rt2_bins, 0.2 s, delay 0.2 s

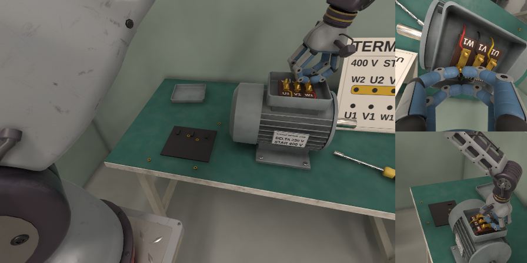R 802 -347 227, 4 19 -98, -37 92 16, 5, tips 18 -11 130, 18 9 131, -18 6 130, -18 -6 130. Base. Camera 225 -214 535, 70 23 -68, 25 -96 -7

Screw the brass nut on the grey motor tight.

0 128 126 128 128 128 100 255 128 128 128 128 128 128 128 128 128 128 128 128 128 128 128
